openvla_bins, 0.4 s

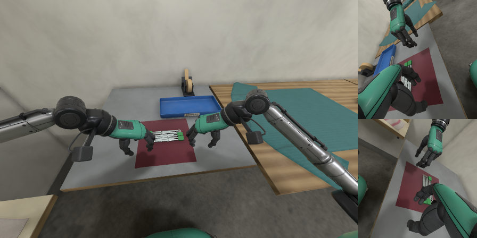R 83 89 435, -3 71 70, -98 -15 10, 45, tips 15 16 124, 24 76 125, 6 76 125, -10 41 66, -21 39 60. L -135 107 414, -3 72 70, -91 26 -31, 44, tips 15 -17 125, 23 -76 126, 6 -75 125, -10 -40 66, -21 -39 60. Base. Camera 430, 3 -72 -69

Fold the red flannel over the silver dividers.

106 142 120 129 103 103 118 128 129 128 128 129 128 128 128 128 128 127 128 128 129 128 132 140 122 126 154 153 116 128 128 128 128 128 128 128 128 128 128 128 128 128 128 128 128 128 128
